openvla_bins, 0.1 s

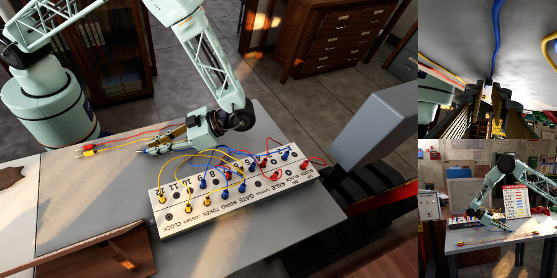R -199 30 817, -89 32 33, 6 79 -61, 19. Base. Camera 700, 5 -62 -79

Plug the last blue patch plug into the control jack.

128 128 128 128 128 128 28 128 128 128
